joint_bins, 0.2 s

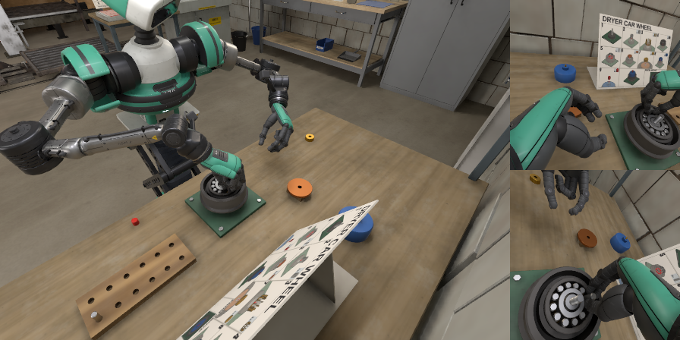R joints 90 47 -78 101 83 -60 5, 542 -79 965, 0 0 -100, 65 76 0, 6, tips 15 34 125, 23 55 125, 7 55 126, -10 43 56, -22 42 51. L joints 42 59 -32 121 69 -50 62, 510 102 993, 0 -74 -67, -100 0 0, 28, tips 15 -25 124, 24 -68 125, 6 -68 125, -10 -41 66, -22 -40 60. Torso joints 231. Base. Camera 942 -367 1471, -53 51 -68, 69 72 0

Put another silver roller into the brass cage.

128 128 128 128 128 128 128 23 128 126 128 128 130 128 128 130 128 128 128 128 128 128 128 128 128 128 128 128 128 128 75 128 128 128 128 128 128 128 128 128 128 128 128 128 128 128 128 128 128 128
